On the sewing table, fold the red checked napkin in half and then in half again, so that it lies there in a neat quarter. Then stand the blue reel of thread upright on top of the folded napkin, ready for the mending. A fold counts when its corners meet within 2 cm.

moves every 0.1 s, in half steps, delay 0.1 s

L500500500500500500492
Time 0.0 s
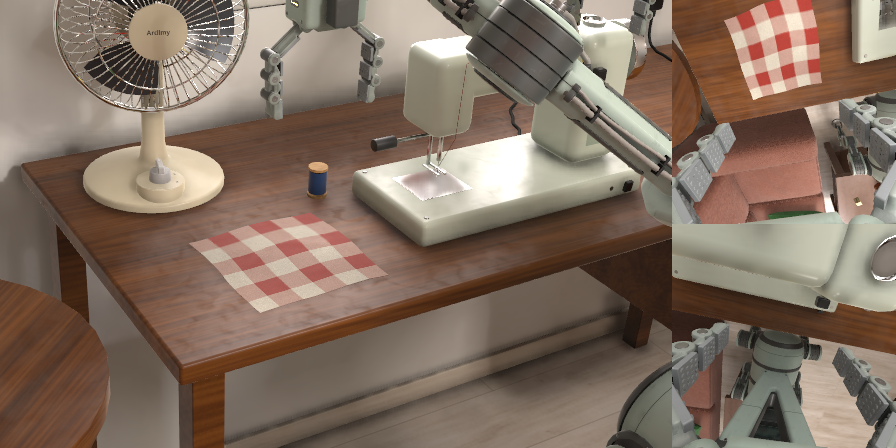C528 R602627624500600500586500552116e685581632 L504634565500600500585500552116e549587494

L504512508
L513530519500500500477
L521548532
L524562542500498500473
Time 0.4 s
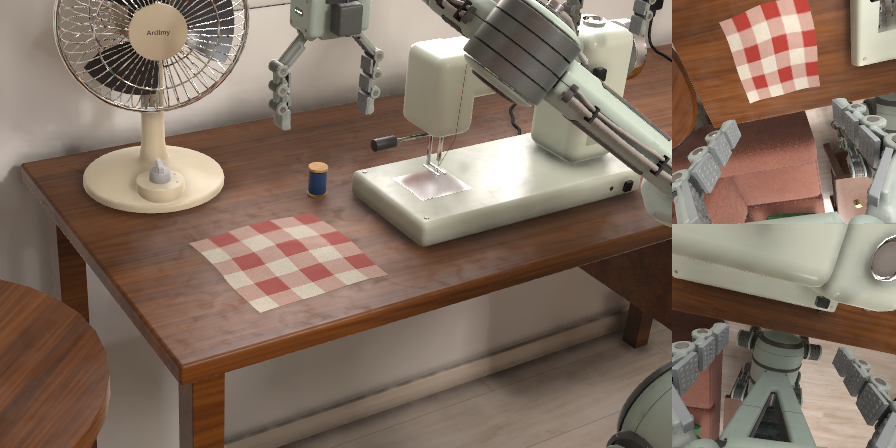C528 R602627624500600500586500552116e685581632 L507640569500600500585500552094e548588496

L526570546
L527572544500498500479
L527574544
L525576543503498500481
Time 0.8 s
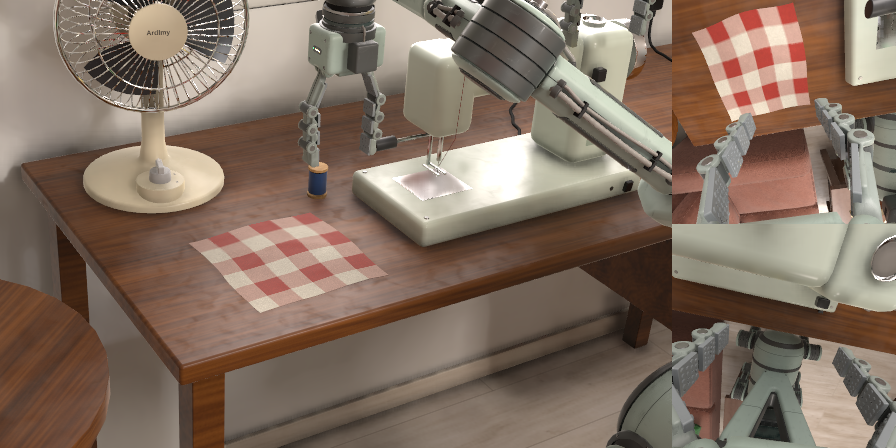C528 R602627624500600500586500552116e685581632 L512654578500600499585501553068e547589500

L522570538
L518560530503500500491
L514548522
L508536516500498500500
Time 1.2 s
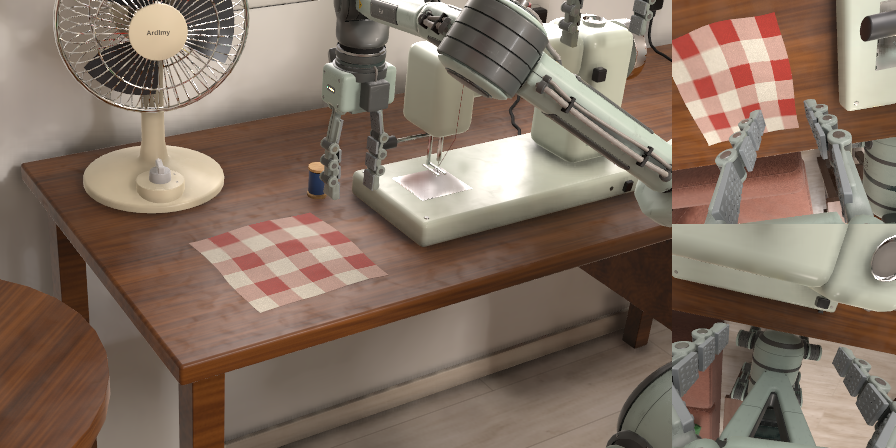C528 R602627624500600500586500552116e685581632 L517670586500600500584500554050e544591507

L506522509
hold
L500500500
hold
L500500500500500500485
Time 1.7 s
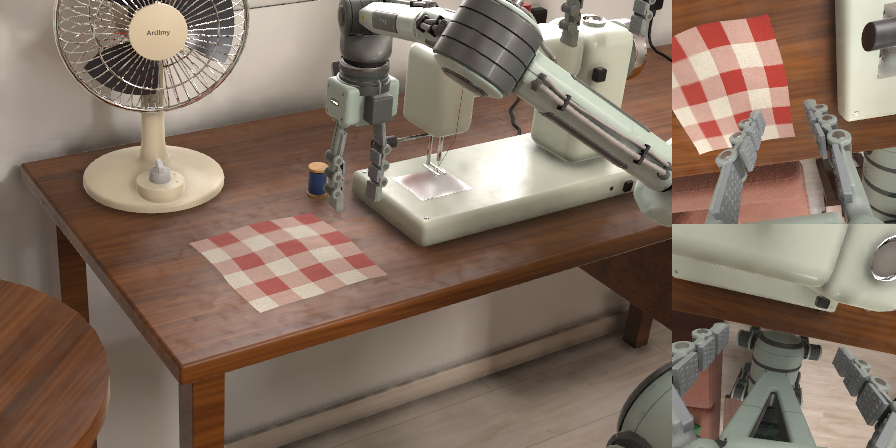C528 R602627624500600500586500552116e685581632 L517672587500600500584500555050e543592509

L497520508
L492552521500502500475
L491568523e489514536
L495564514e491514526
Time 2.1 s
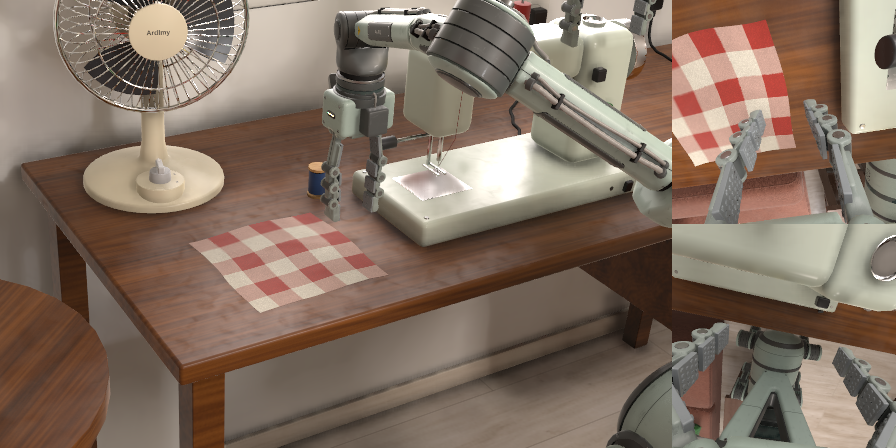C528 R602627624500600500586500552116e685581632 L516682591500600499584500554044e541594514

L498548506e492514514
L499534502e494512505
L500518500e497506500
Le498502499
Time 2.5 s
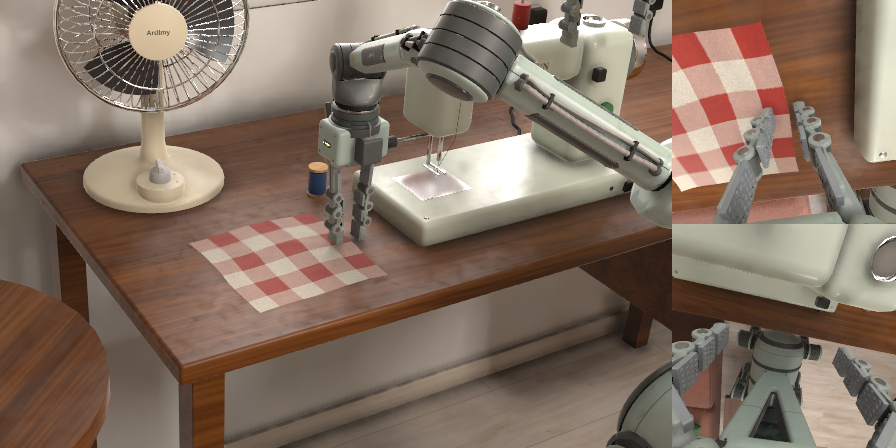C528 R602627624500600500586500552116e685581632 L516690591500600500584500554025e540596517

L501502498
hold
hold
L500504500
L500508500
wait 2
L497506498501500498492
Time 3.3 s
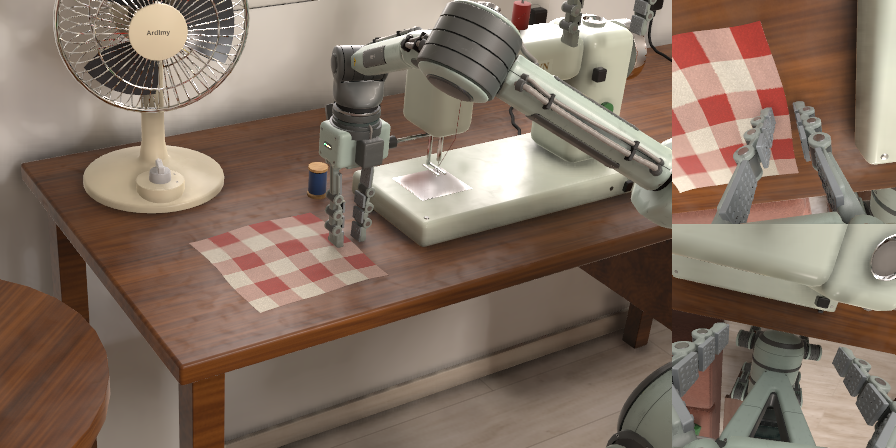C528 R602627624500600500586500552116e685581632 L516690591499600500584501554025e540596517

L494504495501500498484
L490506493
L490506493500500500476
L492506494
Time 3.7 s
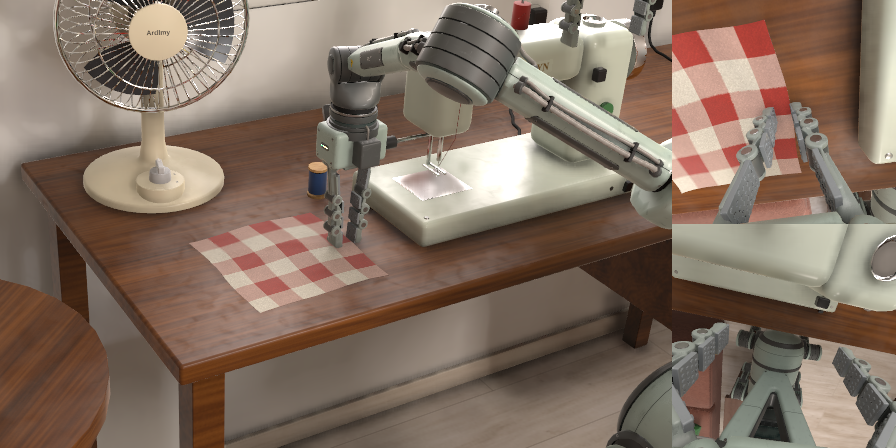C528 R602627624500600500586500552116e685581632 L514690590500600500584500554009e540597515

L492504497
L495504496
hold
hold
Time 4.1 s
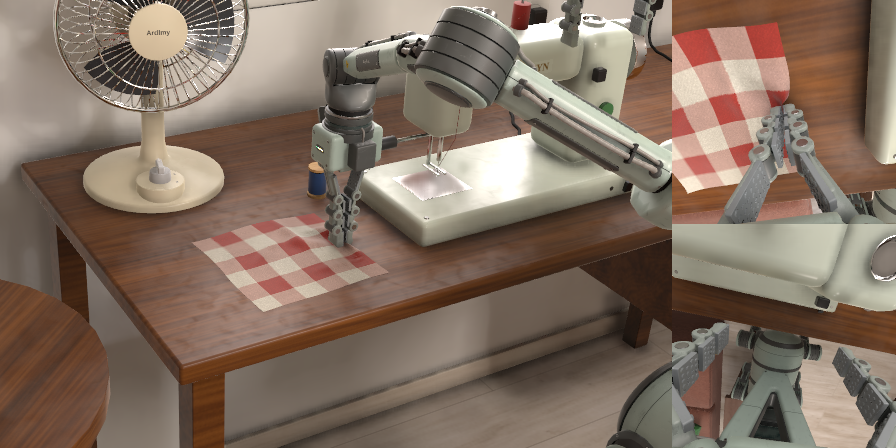C528 R602627624500600500586500552116e685581632 L513690590500600500584500554002e539597515

L497500498
L495492496
L487470493
L478448486
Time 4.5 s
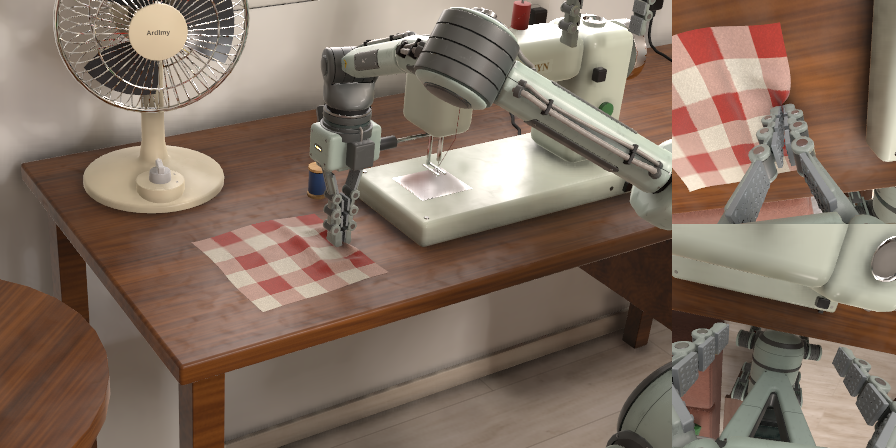C528 R602627624500600500586500552116e685581632 L512687589500600500584500554002e540597514

L465440477
L454440469498500499500
L444452464
L438468460
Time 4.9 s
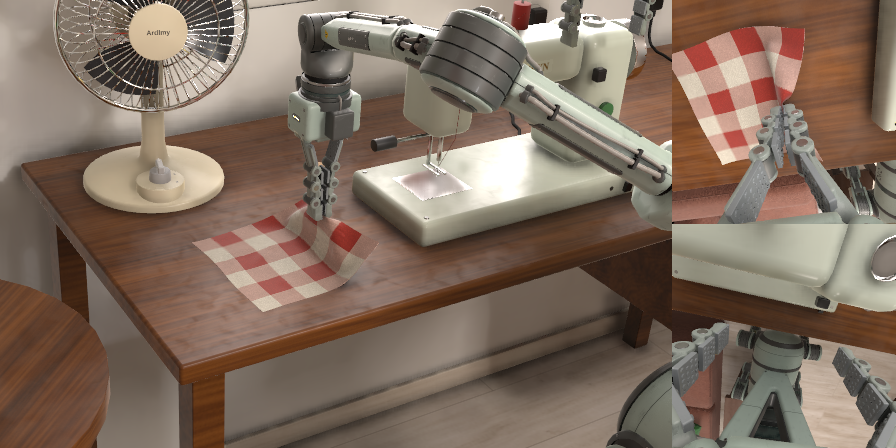C528 R602627624500600500586500552116e685581632 L502675583501600500584499554002e540597508

L433490459502500497500
L433506459506500492500
L438520460509500484500
L443528463514500478500
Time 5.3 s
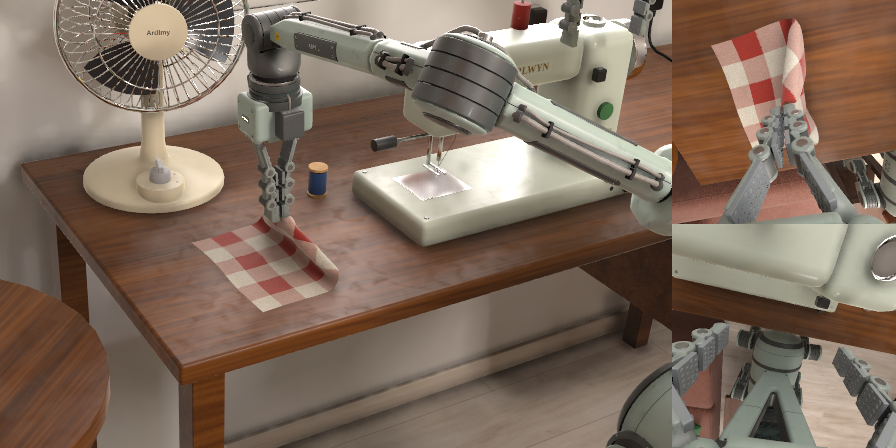C528 R602627624500600500586500552116e685581632 L488675573508600505584491554002e537603506

L447534467519500474500
L452540470519500474500
L464546479517500473500
L473546486515500476510
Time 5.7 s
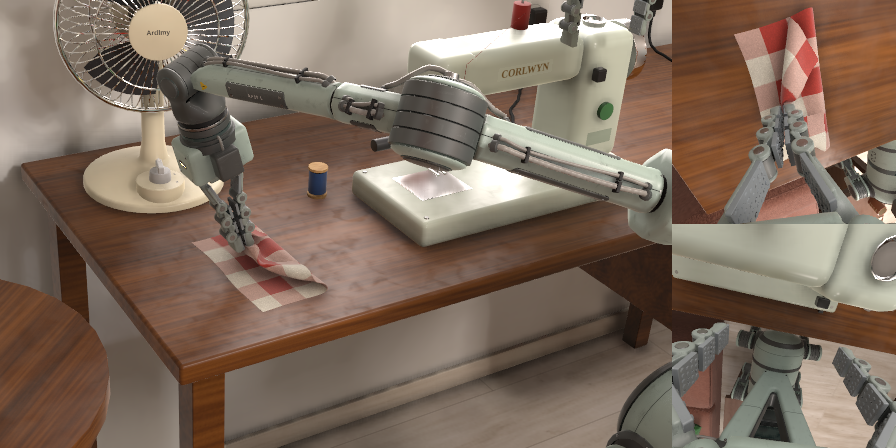C528 R602627624500600500586500552116e685581632 L478684567529594518579466550002e532616511

L481530489509500487500
L486508492502498497522
L489494495
L489490495498500503528
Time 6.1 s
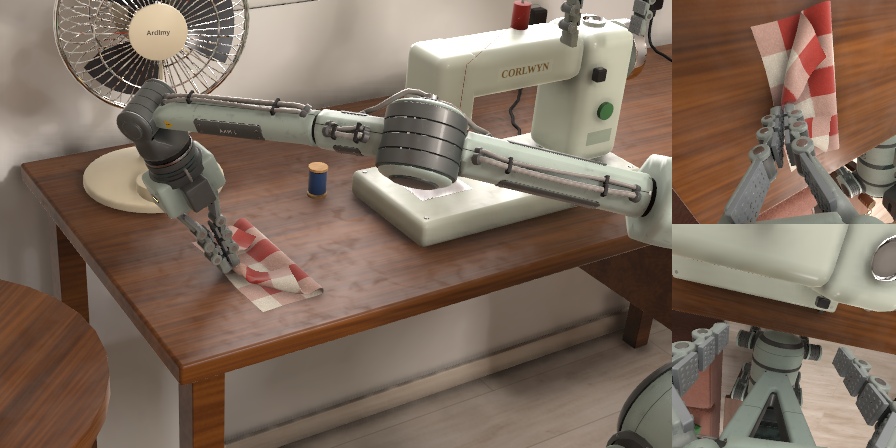C528 R602627624500600500586500552116e685581632 L474687565535591522577459549007e530622517

L492480494496500509500
L495468496491504516515
L498466499495522516500
L500472500499544514504
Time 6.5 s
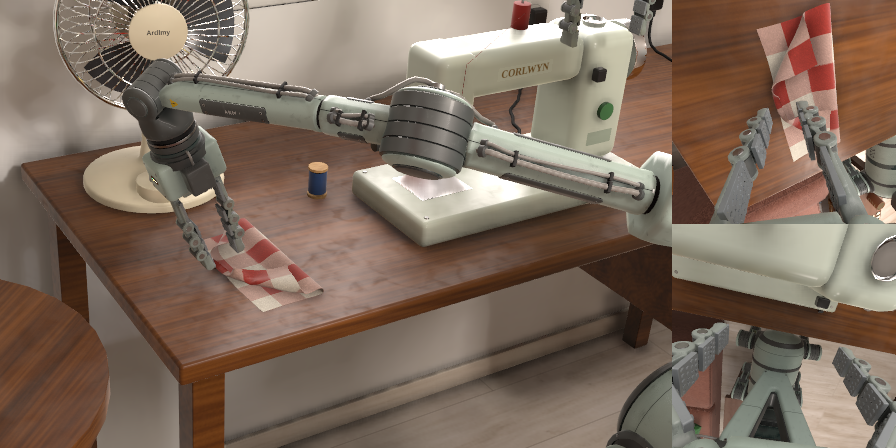C528 R602627624500600500586500552116e685581632 L473681564527595517584468545032e532617514

L504472501502562514500
L509468504503572517504
L516470509504576518500e509468494
L518474513504576518504
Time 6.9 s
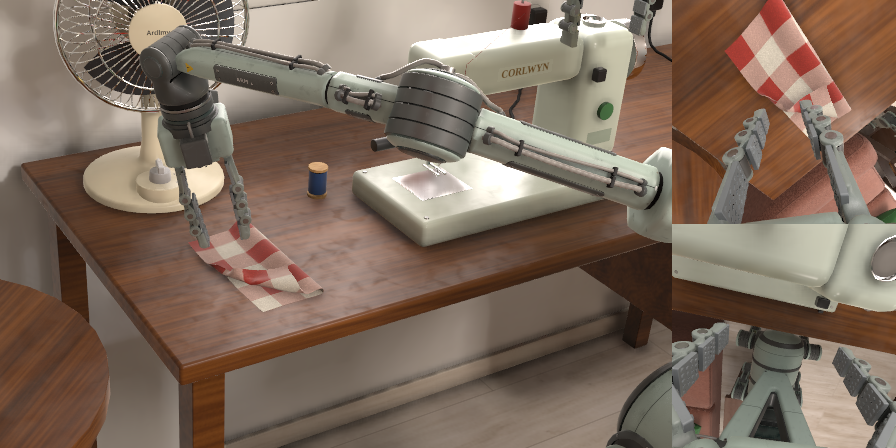C528 R602627624500600500586500552116e685581632 L475675565521598506598479495040e533611514

L521480515504576518500
L527486517503576517504
L529492518503576517500
L529496518504572515500
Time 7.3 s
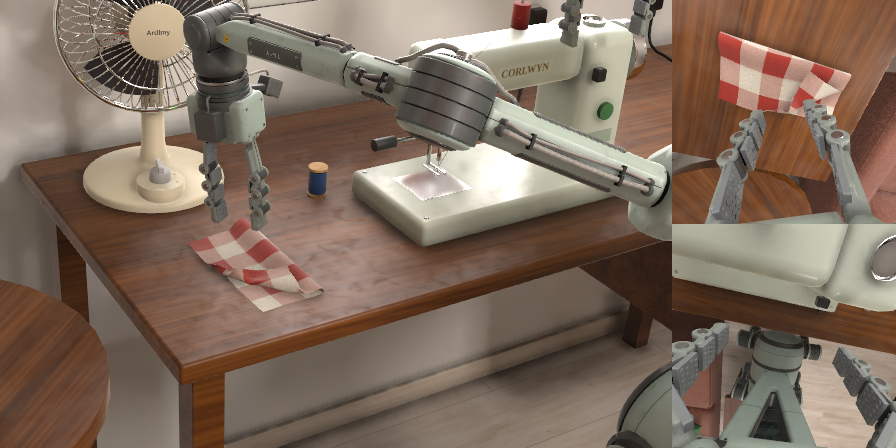C528 R602627624500600500586500552116e685581632 L481671569508600499580493441048e535607509

L524500515505562514500
L518502513505548511500
L510502507501526506500
L503500502500508500503
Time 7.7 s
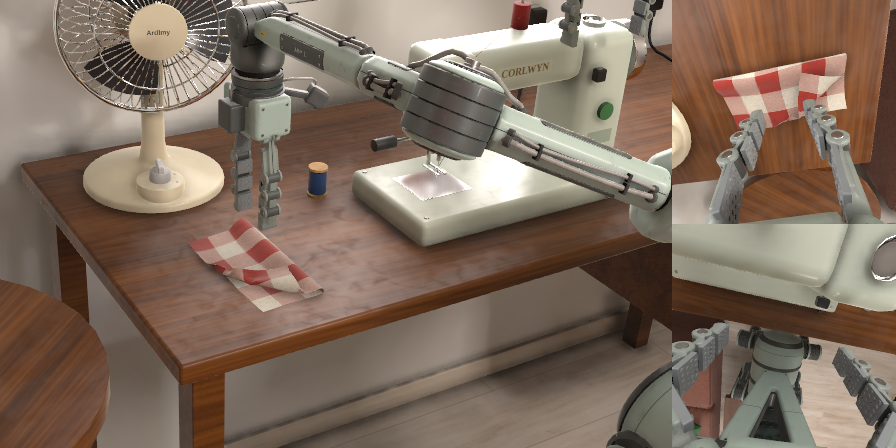C528 R602627624500600500586500552116e685581632 L485671572500600500554500416048e536607503

L500498500501500498503
L500500500500498500503
L500500500500500500503
L500500500500500500503
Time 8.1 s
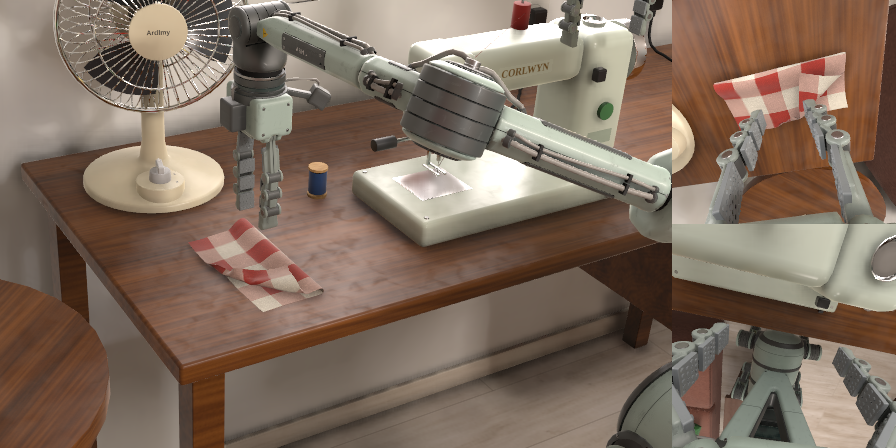C528 R602627624500600500586500552116e685581632 L485671572500600500554500416051e536607503

hold
hold
hold
L515516503500500500486
L531532508500500500471
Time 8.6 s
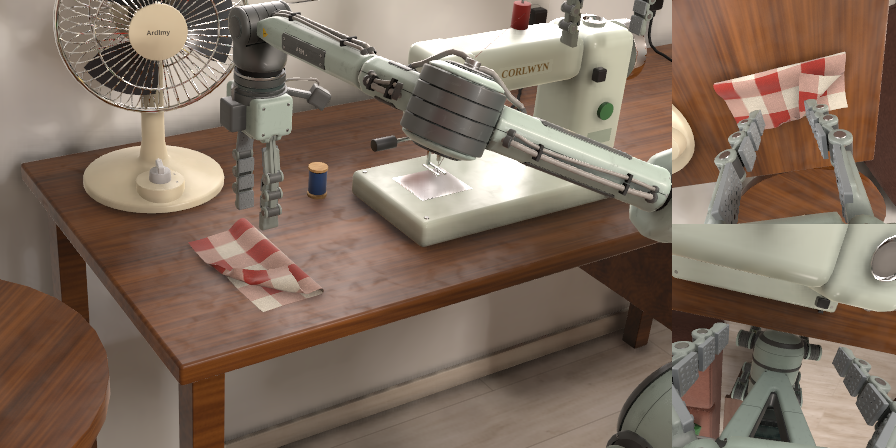C528 R602627624500600500586500552116e685581632 L486673572500600500554500416051e536607503

L536540509
L531544508500500500460
L523550506500498500460
L513554502501498498460
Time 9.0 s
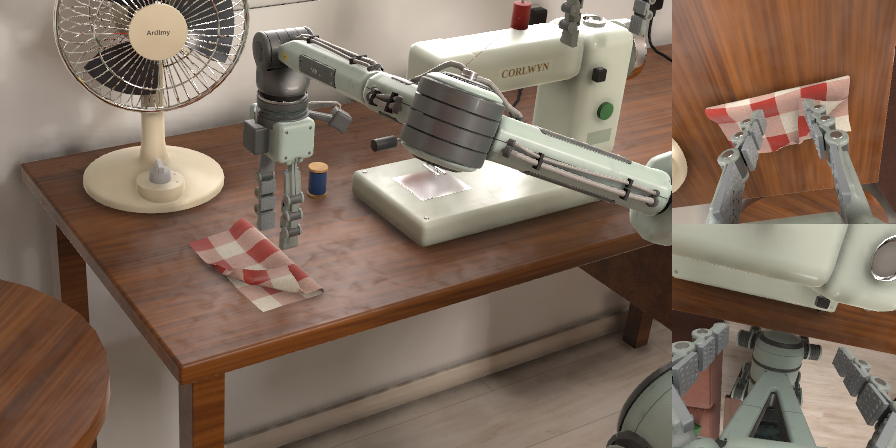C528 R602627624500600500586500552116e685581632 L493682574499600500554500416036e535609501

L504544501501500498464
L500532497
L496514478
L492504457
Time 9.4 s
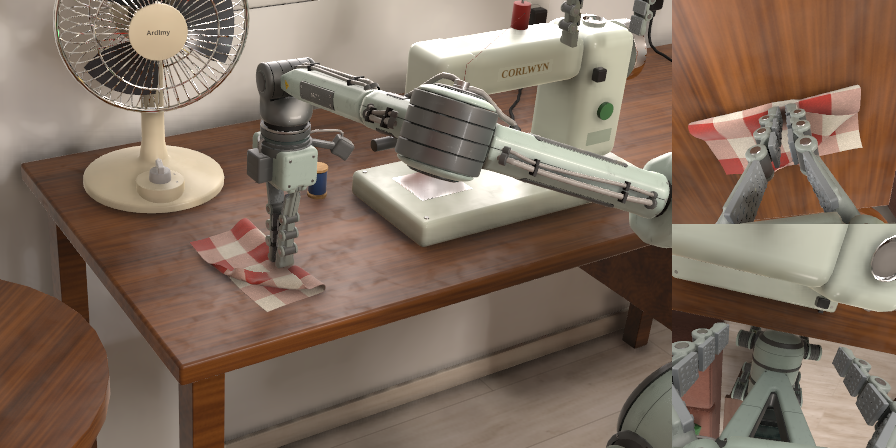C528 R602627624500600500586500552116e685581632 L493690572500600500554500416000e535612499

L490500449
L492500447
L492500447
L490500446
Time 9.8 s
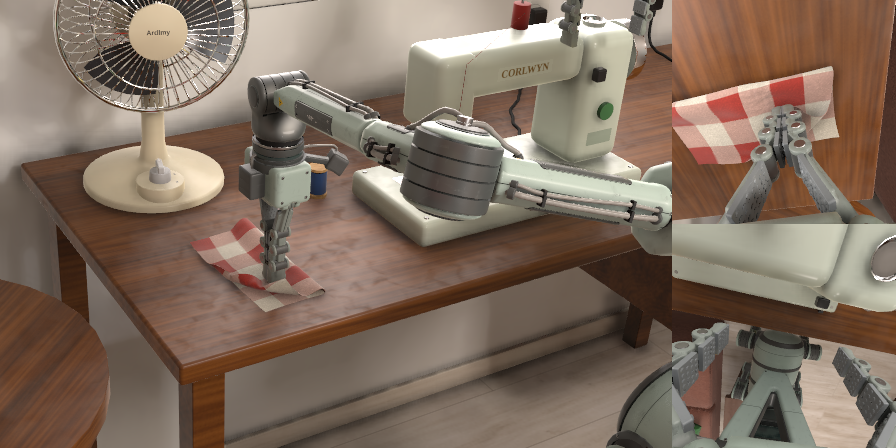C528 R602627624500600500586500552116e685581632 L491690560500600501554501416000e536619488

L489500447
L490500449
L492500447
L492498450
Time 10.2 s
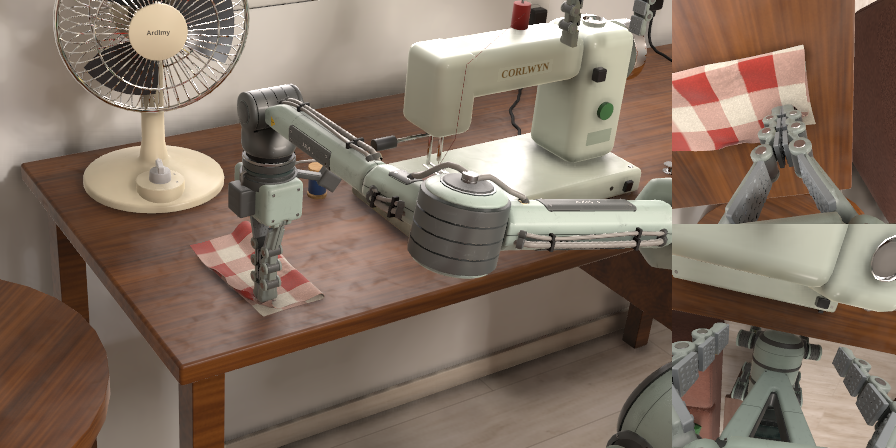C528 R602627624500600500586500552116e685581632 L489689548500600501554501416000e538630478

L494476464
L495450479497500500512
L496438502
L496440526497500500526
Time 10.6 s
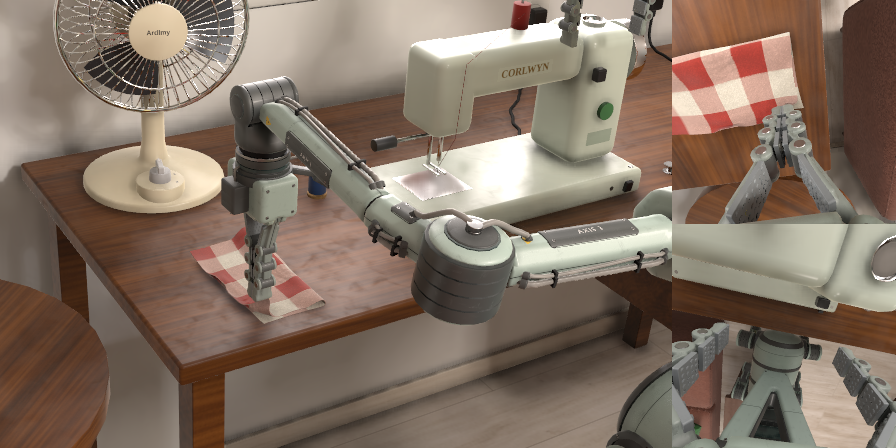C528 R602627624500600500586500552116e685581632 L488681544500600501554501416000e538632476

L493452554
L492464576500500500538
L489476586
L488486588502500501522
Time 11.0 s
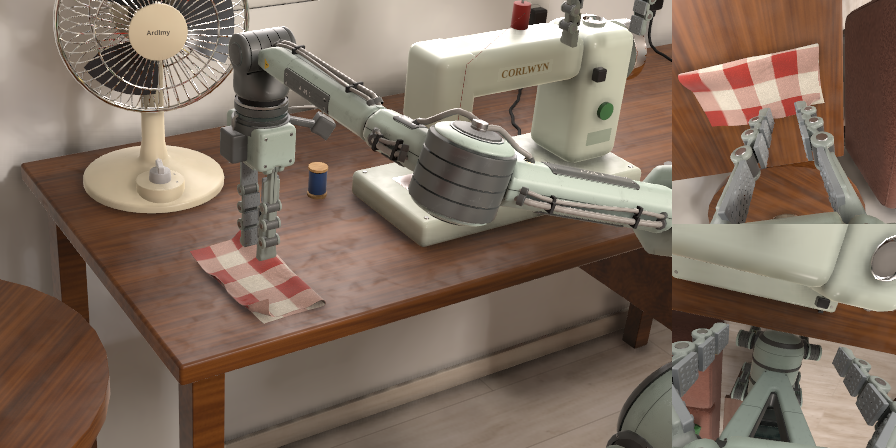C528 R602627624500600500586500552116e685581632 L486672559500600499554499416041e537611491

L491492577
L492496559
L495500531
hold
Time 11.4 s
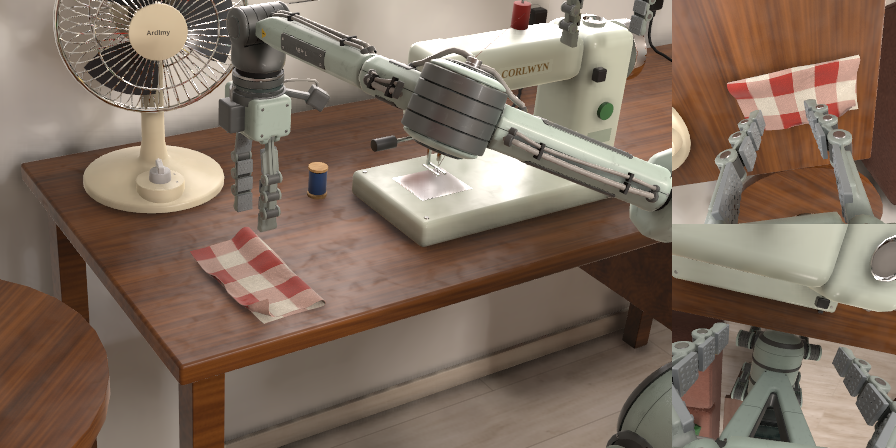C528 R602627624500600500586500552116e685581632 L484671571500600499554499416050e536606504

L500500500
hold
L501500496500500500489
L510504475
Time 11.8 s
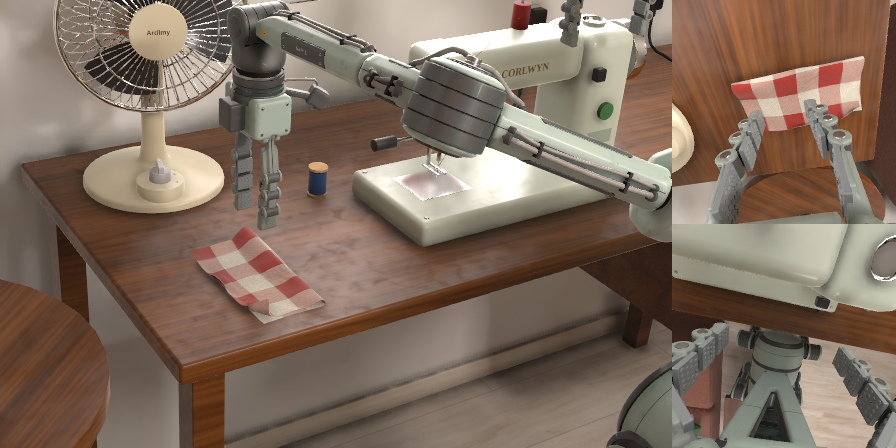C528 R602627624500600500586500552116e685581632 L484671571500600500554500416050e536606504

L521510451501500498478
L526514437
L528516434500498500467
L527522436
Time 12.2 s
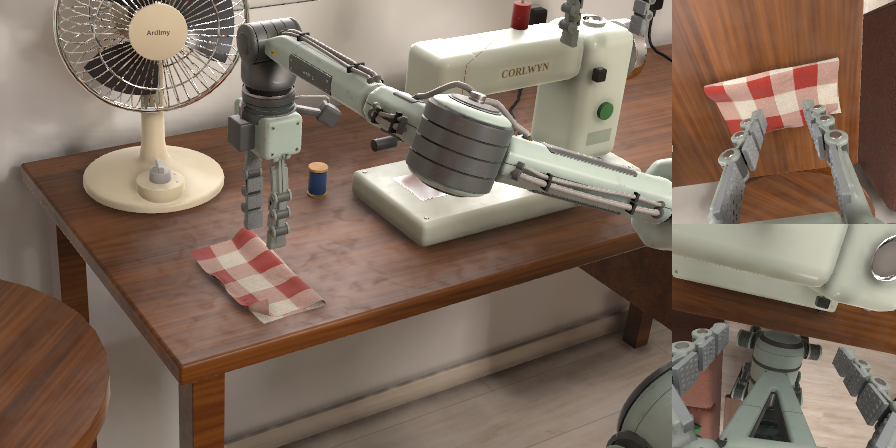C528 R602627624500600500586500552116e685581632 L490674559499600501555501416035e537614487

L525530442498500499473
L518548459
L510562475498500499492
L507556487
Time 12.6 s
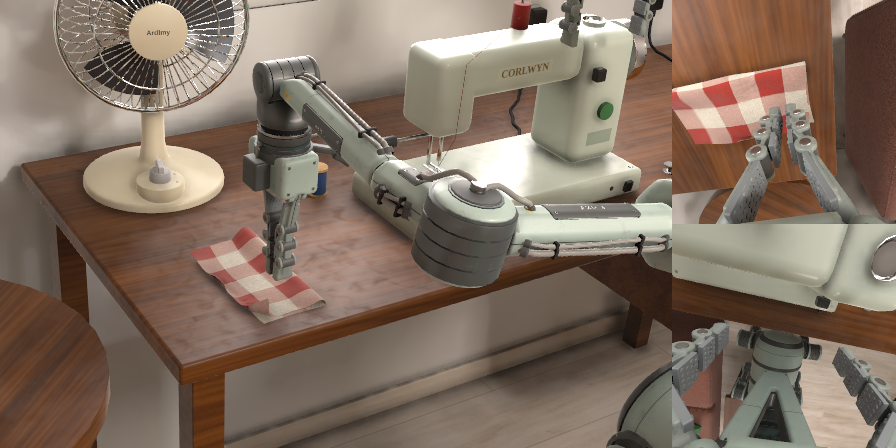C528 R602627624500600500586500552116e685581632 L494684550500600501555501416001e538630477

L500540493
L491520481
L485508467
L481502459
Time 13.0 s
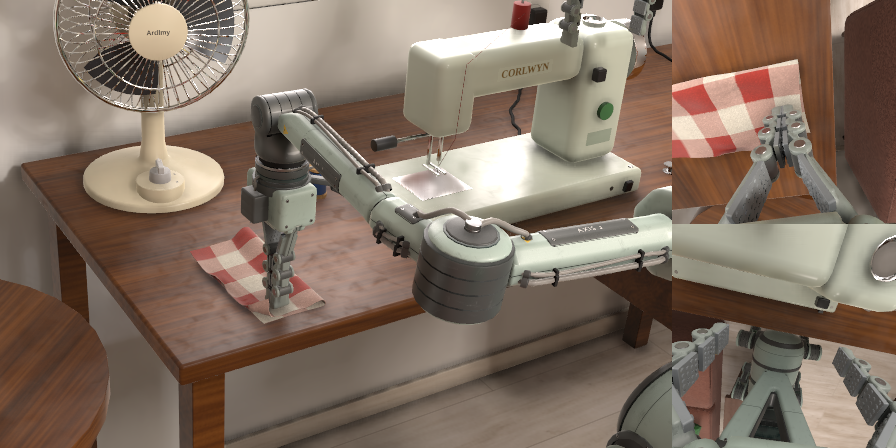C528 R602627624500600500586500552116e685581632 L493689546500600500555500416000e539635475

L482500457
L482500460
L482496460
L486476468
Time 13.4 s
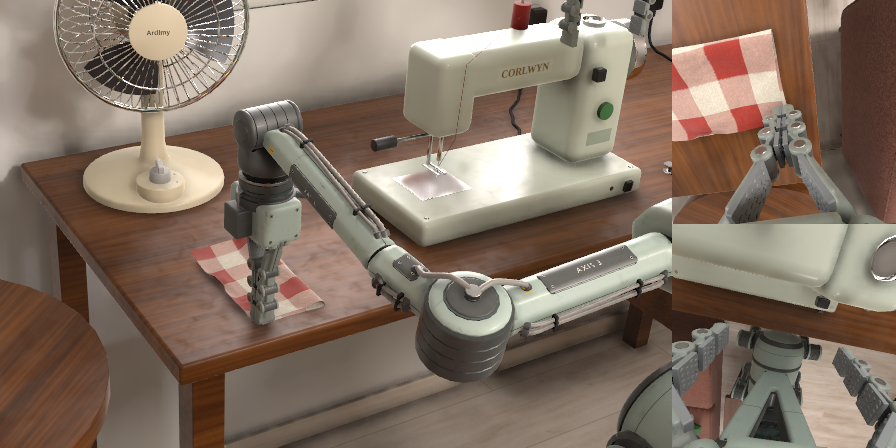C528 R602627624500600500586500552116e685581632 L488689536500600501555501416000e541652473

L491452481497500500512
L495438506
L498436530500500500526
L496448556e491366523
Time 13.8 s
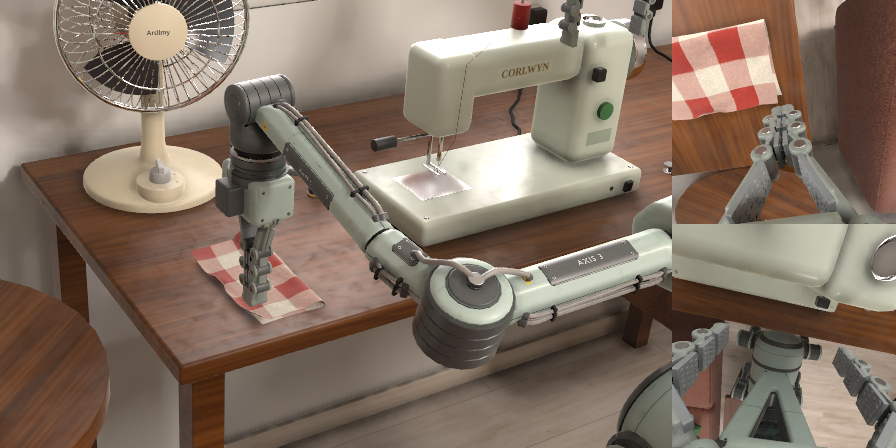C528 R602627624500600500586500552116e685581632 L487679536500600500555500416000e540646473

L495462578500500500540e492354549
L496476594500500500536e492378573
L496488598500500500532e492416583
L495498585e493446574
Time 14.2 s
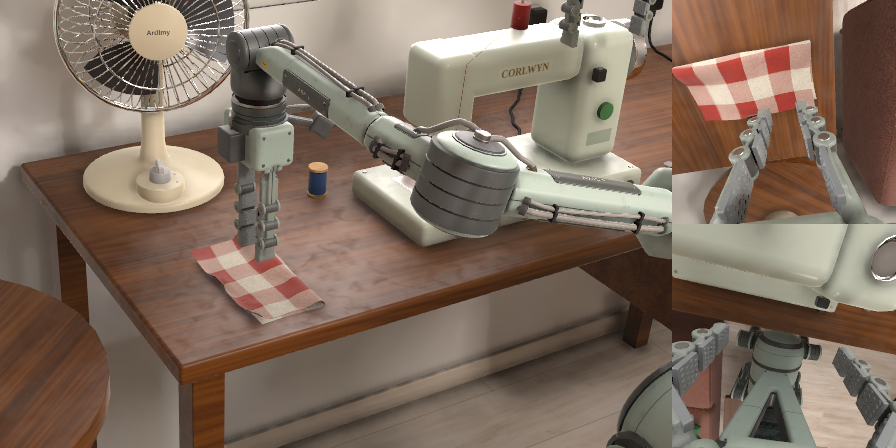C528 R602627624500600500586500552116e685581632 L486671556500600499555499417046e537613489

L497502565
L499502536504500501500
L501500513
hold
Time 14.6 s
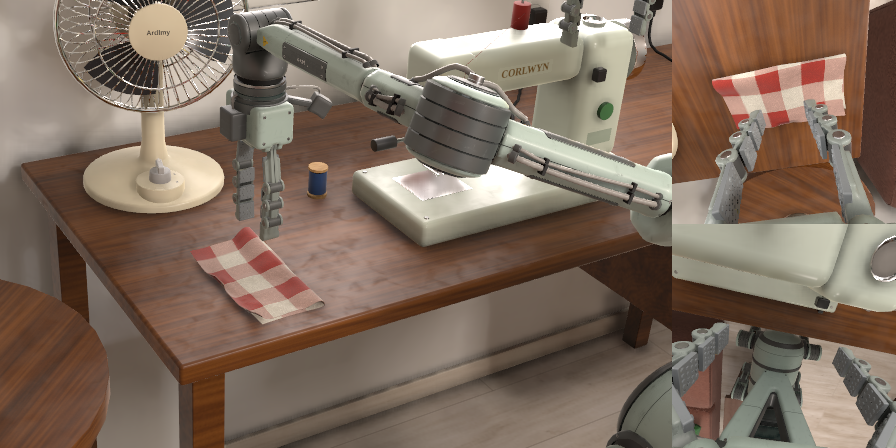C528 R602627624500600500586500552116e685581632 L485671565500600500555500416050e536608497

hold
hold
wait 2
L500500497
hold
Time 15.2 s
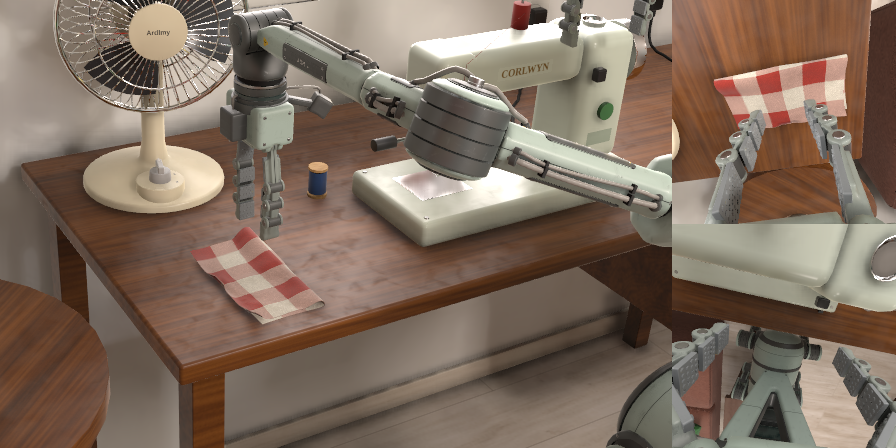C528 R602627624500600500586500552116e685581632 L485671565500600500555500416050e536609496

hold
hold
L497538500500502500496
L496572499500502500492
L497576498500502500500
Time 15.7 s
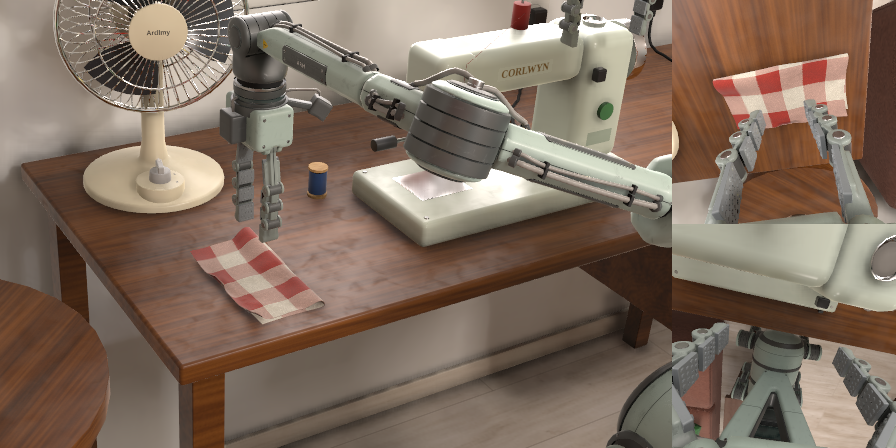C528 R602627624500600500586500552116e685581632 L485677564500600500554500416050e536611496

L500558500500502500500
L500544500500502500500
L500536500500502500492
L498520503
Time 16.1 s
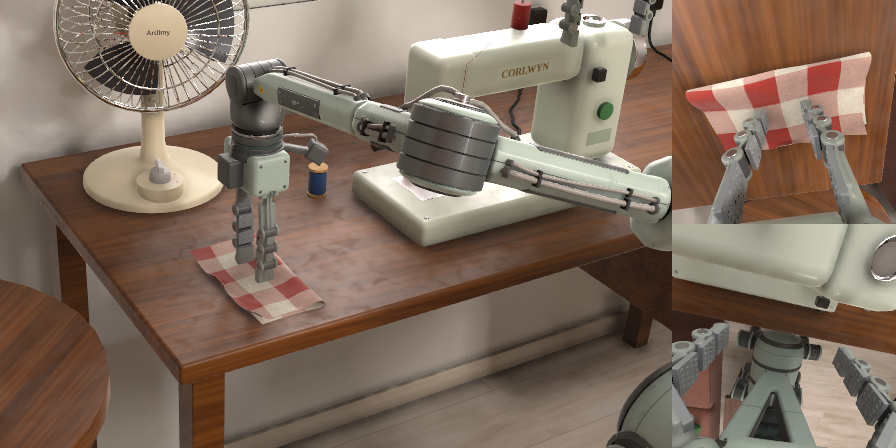C528 R602627624500600500586500552116e685581632 L485689564500600500553500415040e534614497

L496510505500500500490
L494510508500500500490
L495510506500500500490
L495510506500500500490
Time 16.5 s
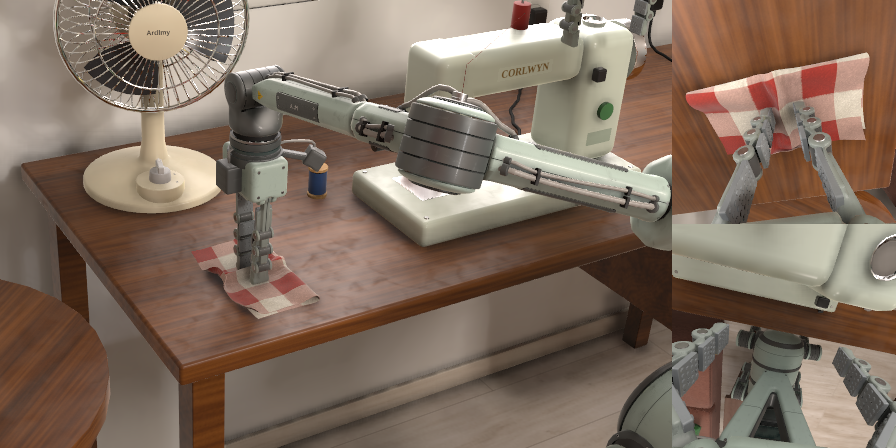C528 R602627624500600500586500552116e685581632 L484690566500600500553500415024e534614498

L494510508500500500490
L494510508
L494510508500500500495
L494510508
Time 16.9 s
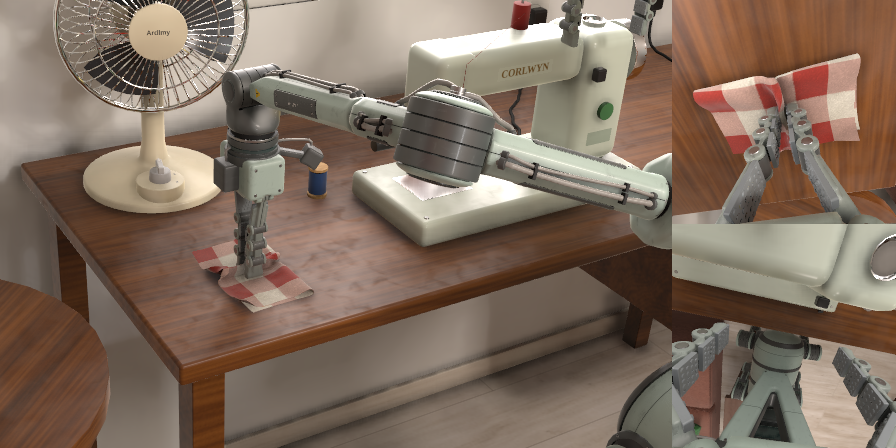C528 R602627624500600500586500552116e685581632 L483690568500600500553500415007e534613502

L495510506
L496510505
hold
hold
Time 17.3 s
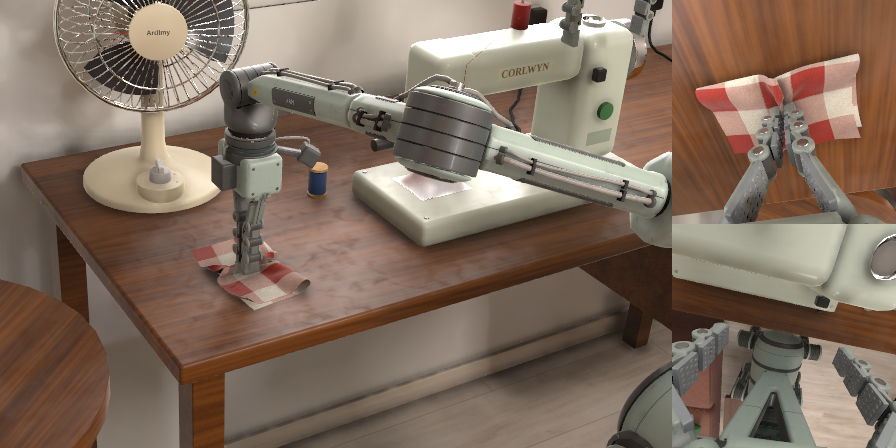C528 R602627624500600500586500552116e685581632 L482690569500600500553500415003e534613503

hold
L498502499
L498490499
L499470502509500504500
L499450504517500510500
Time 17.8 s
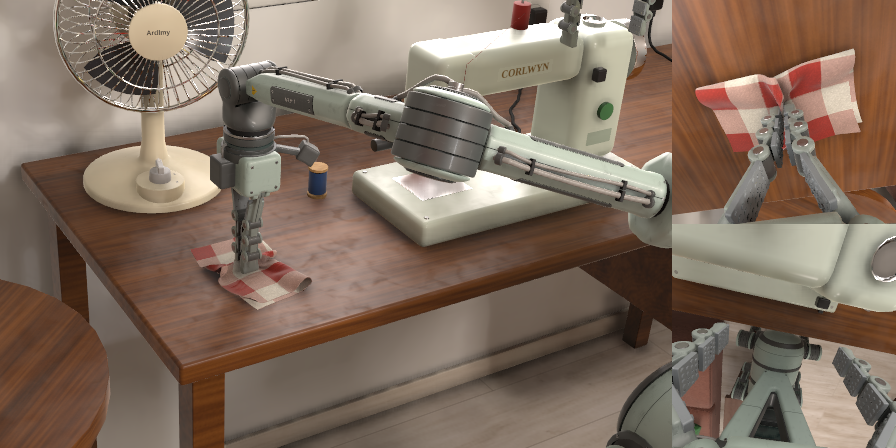C528 R602627624500600500586500552116e685581632 L482687569498600503553503415003e534613500

L498436503522498514500
L495432506525500516500
L494436508527500517500
L494446508525500516500
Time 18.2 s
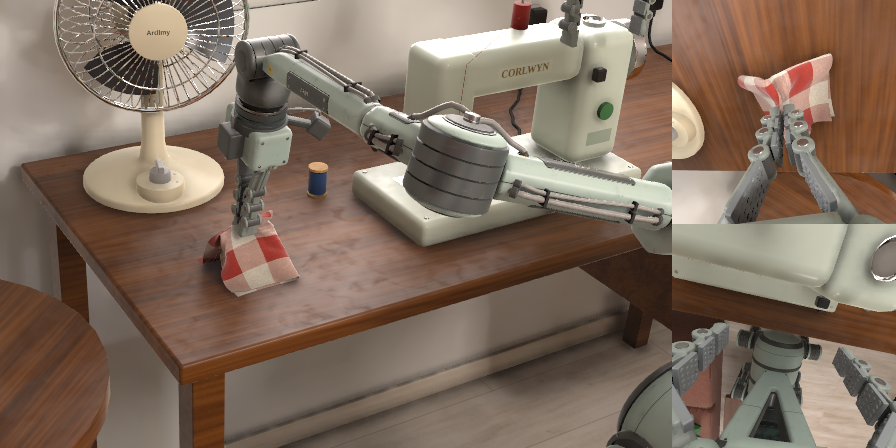C528 R602627624500600500586500552116e685581632 L481673570486597521551525418003e537617486

L495462506524500515500
L499482502522500514500
L509514484521500512500
L521542471521502512500e520672452
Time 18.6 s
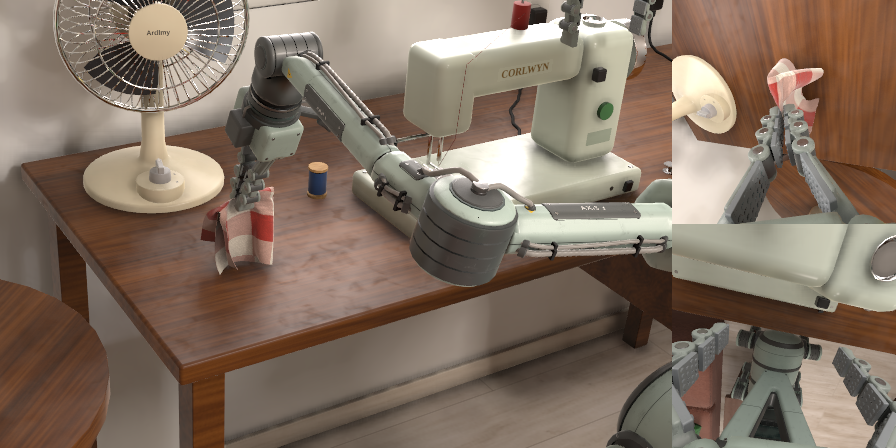C528 R602627624500600500586500552116e685581632 L481669569476589538547545424002e539634475

L528554461522502511500e541688458
L529554450521500512500
L530550448521498512500
L528550451519498511500
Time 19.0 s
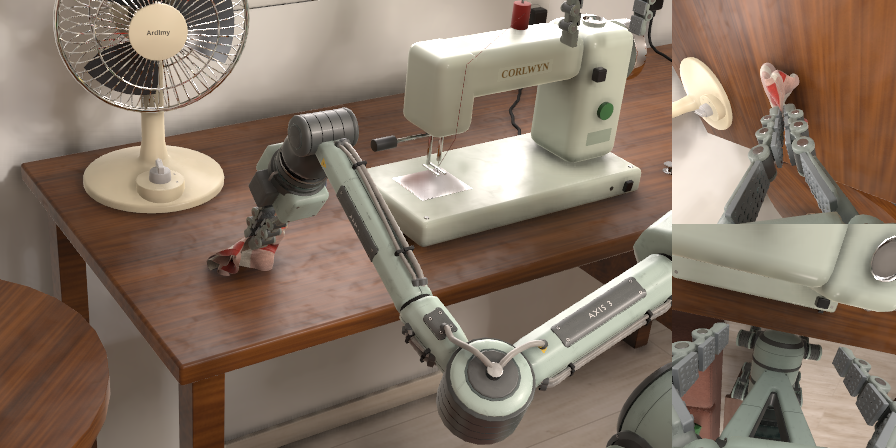C528 R602627624500600500586500552116e685581632 L488680560467579553542562434002e551674468

L523548458515500511500
L520542465511500508509
L515524476506500505500
L509504487502500501517
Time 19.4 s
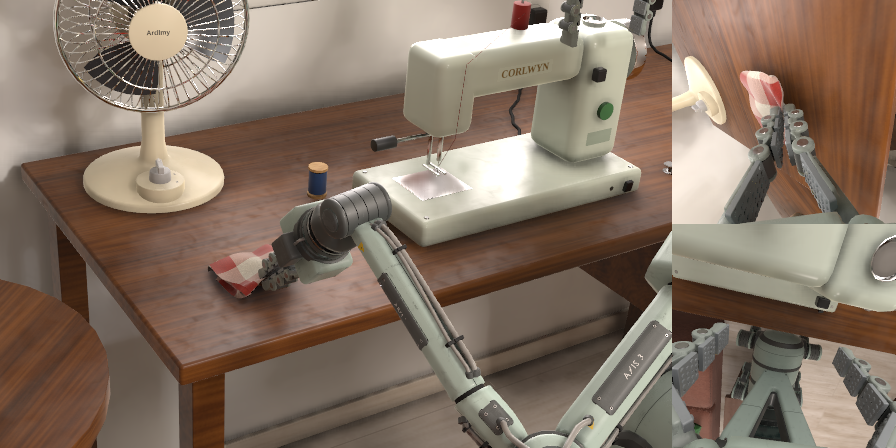C528 R602627624500600500586500552116e685581632 L492688552462571560537571440002e566690464

L507492490498500499500
L509490487494500495522
L512484479489500492500
L516476475485502489508
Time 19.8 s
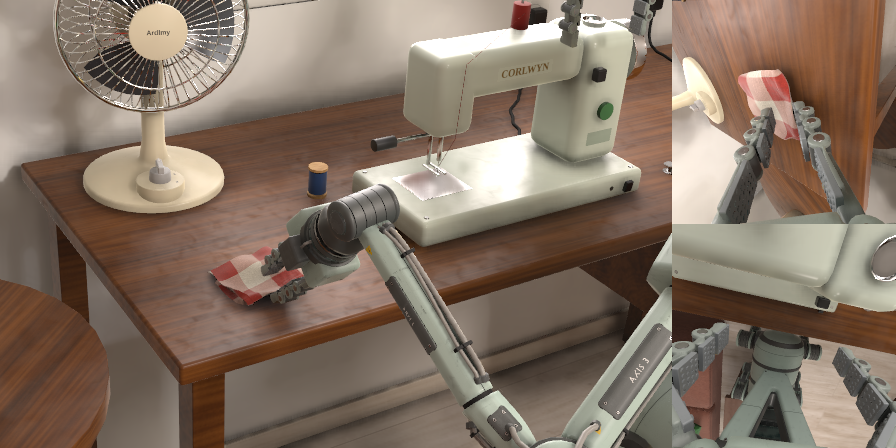C528 R602627624500600500586500552116e685581632 L494685549464574557540567437026e565688463

L515466476478500486500
L510456483473500483500
L507462490478500486500
L502482497
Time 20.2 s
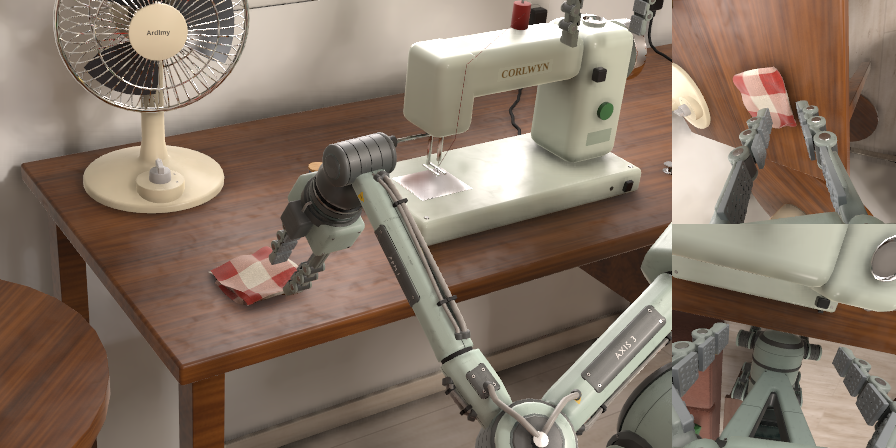C528 R602627624500600500586500552116e685581632 L497677545473586544546551427032e555675464

L498496499497500498500
hold
hold
L497504508494500495500
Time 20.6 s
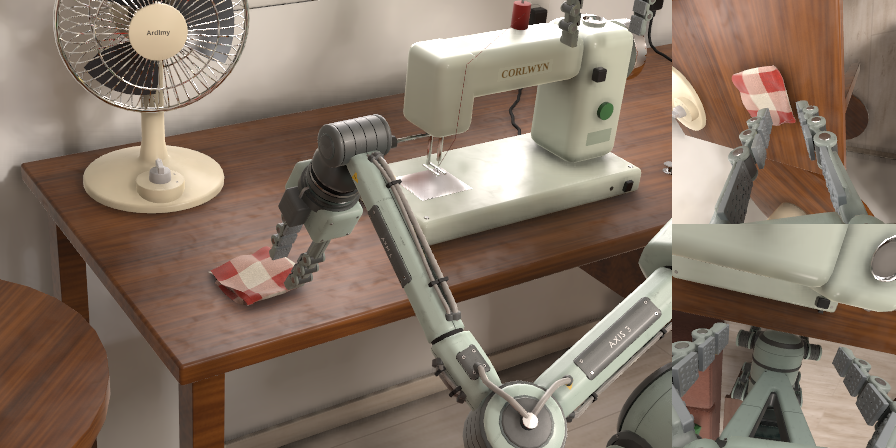C528 R602627624500600500586500552116e685581632 L497676545474587542546550427032e554673464

L490508517481500489503
L485510521473500483503
L484514518471498482500
L487518515470498480500
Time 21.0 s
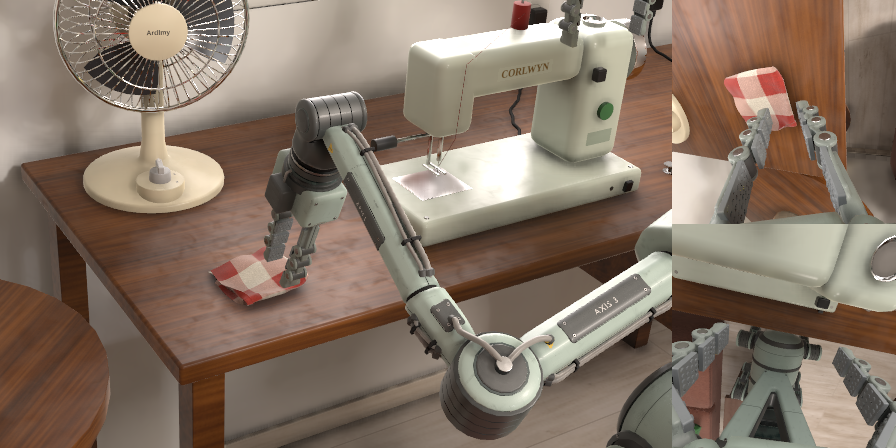C528 R602627624500600500586500552116e685581632 L494678549483594528550533420032e547662466

L491524513470498480504
L493526510472498484500
L496526505475500484500
L499524502484500488500
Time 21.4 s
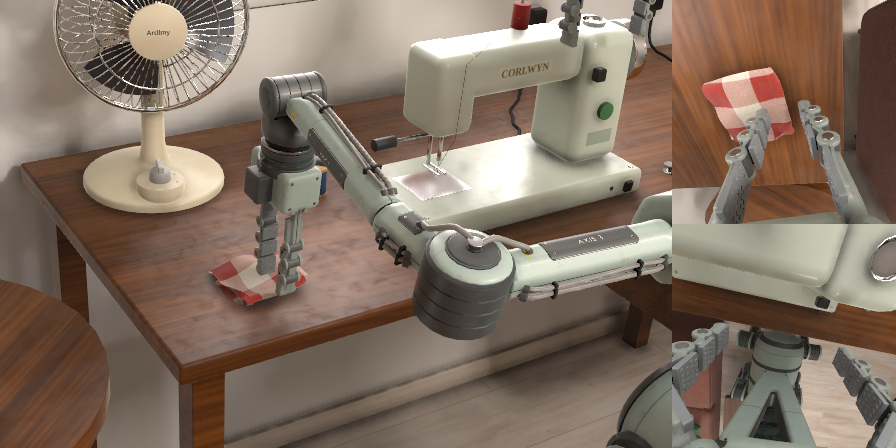C528 R602627624500600500586500552116e685581632 L492684551498600503554504416036e538634477

L500524500494500495500
L501522498
L500518500502500501491
L498512503
